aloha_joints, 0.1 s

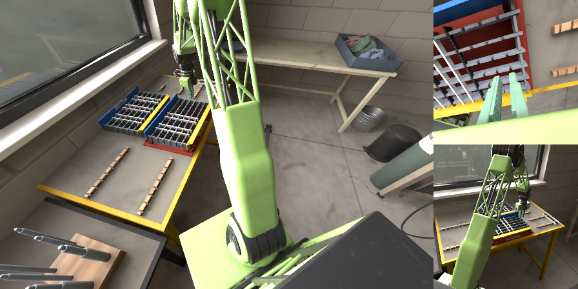R joints 6 32 106 -2 43 -51, 800 -79 99, -2 -2 -100, 73 -69 0, 15. Torso joints 559. Base. Camera 9 159 627, 58 -30 -76, -46 -89 0
[0.100, 0.558, 1.848, -0.028, 0.753, -0.896, 0.14, 0.559, 0.000, 0.000, 0.000]

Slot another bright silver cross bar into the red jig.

[0.148, 0.606, 1.763, -0.027, 0.785, -0.944, 0.14, 0.559, 0.000, 0.000, 0.000]
